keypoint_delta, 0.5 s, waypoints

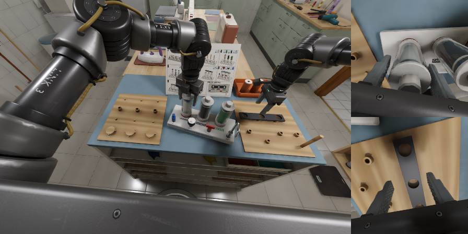R 433 483 422, 0 100 0, 8 0 100, 62. L 59 443 431, 0 100 0, 82 0 -57, 68. Camera 1466, 0 80 60, 100 0 0

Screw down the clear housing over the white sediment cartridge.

R500500499499500501500499501 L501499499479501509520501493
